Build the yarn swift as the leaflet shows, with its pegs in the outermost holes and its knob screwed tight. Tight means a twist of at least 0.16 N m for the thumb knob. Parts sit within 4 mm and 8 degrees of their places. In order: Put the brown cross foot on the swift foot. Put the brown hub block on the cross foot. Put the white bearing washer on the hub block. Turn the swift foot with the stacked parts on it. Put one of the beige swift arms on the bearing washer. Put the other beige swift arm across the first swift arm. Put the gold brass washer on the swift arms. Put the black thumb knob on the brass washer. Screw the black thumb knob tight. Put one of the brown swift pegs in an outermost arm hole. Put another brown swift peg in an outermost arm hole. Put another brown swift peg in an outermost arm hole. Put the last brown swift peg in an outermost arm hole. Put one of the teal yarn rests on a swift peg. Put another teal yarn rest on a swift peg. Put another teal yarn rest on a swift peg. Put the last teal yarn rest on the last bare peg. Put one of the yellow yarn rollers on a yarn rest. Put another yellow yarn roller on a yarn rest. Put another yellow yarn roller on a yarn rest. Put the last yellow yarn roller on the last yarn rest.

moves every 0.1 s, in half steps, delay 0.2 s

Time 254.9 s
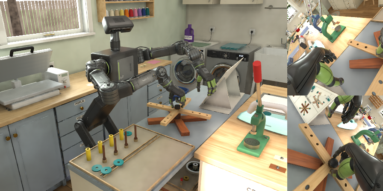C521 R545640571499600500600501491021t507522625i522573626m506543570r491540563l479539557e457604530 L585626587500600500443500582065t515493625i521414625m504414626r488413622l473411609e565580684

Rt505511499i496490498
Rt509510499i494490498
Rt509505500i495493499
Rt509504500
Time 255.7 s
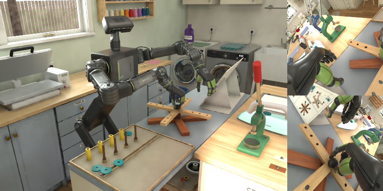C521 R545640571499600500600501492006t500532624i531563626m506543570r491540563l479539557e457604530 L585626587500600500443500582065t515493625i521414625m504414626r488413622l473411609e565580684

Rt513506498i492493498
Rt511508498i493492498
Rt509509498
Rt504498500i497502500
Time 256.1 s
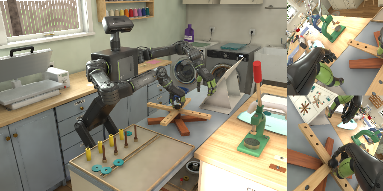C521 R545640571499600500600501492014t510527624i520568625m506543570r491540563l479539557e457604530 L585626587500600500443500582065t515493625i521414625m504414626r488413622l473411609e565580684

Rt502495500i498505500
Ri499505500
Rt495497500i505503500
Rt487501500i513499500
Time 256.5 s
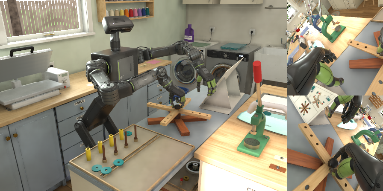C521 R545640571499600500600501492018t516524624i515571625m506543570r491540563l479539557e457604530 L585626587500600500443500582065t515493625i521414625m504414626r488413622l473411609e565580684

Rt481506500i518494500
Rt483509500i515491500
Rt492510499i507491499
Rt502511500i498490499
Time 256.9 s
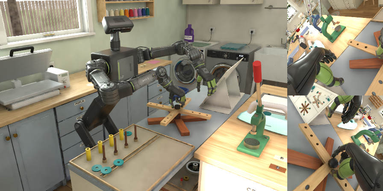C521 R545640571499600500600501491019t504523625i527572626m506543570r491540563l479539557e457604530 L585626587500600500443500582065t515493625i521414625m504414626r488413622l473411609e565580684

Rt508511500i494489498
Rt509507500i494492498
Rt509505500
Rt509504499i494495498
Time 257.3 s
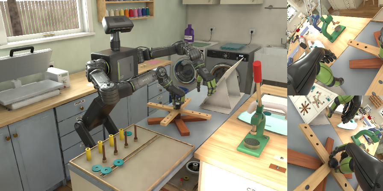C521 R545640571499600500600501491003t497534624i532562625m506543570r491540563l479539557e457604530 L585626587500600500443500582065t515493625i521414625m504414626r488413622l473411609e565580684

Rt510504499i493495498
Rt512504499i492496498
Rt512505498i491495498
Rt512506498i491494498
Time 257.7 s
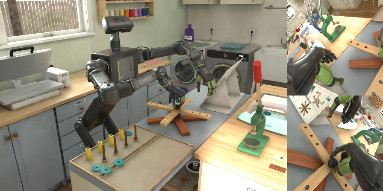C521 R545640571499600500600501492007t501531624i529564625m506543570r491540563l479539557e457604530 L585626587500600500443500582065t515493625i521414625m504414626r488413622l473411609e565580684

Rt512507498i492493498
Rt510509498
Rt505499500i496501500
Rt503497499i498504500
